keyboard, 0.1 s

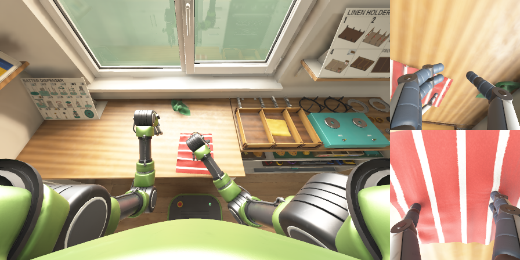R 5 800 355, 0 100 -1, -1 -1 -100, 126, tips 0 -75 145, 12 74 147, -12 74 146. L -224 679 433, 8 99 8, -29 -5 96, 42, tips 0 30 146, 12 -29 147, -12 -29 147. Base. Head 0 58. Camera 1597, 0 85 53, 100 0 0

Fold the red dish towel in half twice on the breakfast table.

R> f1 s6
